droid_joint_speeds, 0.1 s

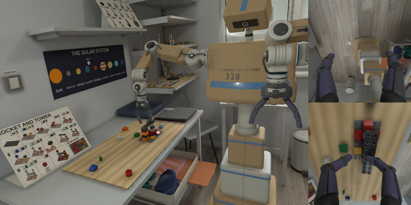R joints 32 111 -72 111 -47 5 4, 142 -589 114, 0 1 -100, -2 100 1, 32, tips 0 -28 146, 0 21 142. L joints 115 10 -101 91 -83 23 -100, 390 123 279, 0 0 -100, 0 -100 0, 126, tips 0 75 146, 0 -74 147. Torso joints 546. Base. Camera 1194 103 591, -83 -48 -27, -47 88 -10

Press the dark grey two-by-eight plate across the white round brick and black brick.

[0.00, 0.00, 0.01, 0.02, -0.01, -0.01, 0.02, 0.61, 0.000, 0.000, 0.000, 0.000, 0.009, 0.006, 0.00, 0.00, 0.00, 0.00, 0.00, 0.00, 0.00, 0.00, 0.000, 0.000, 0.000, 0.000, 0.000, 0.000, 0.000, 0.000, 0.000, 0.00]
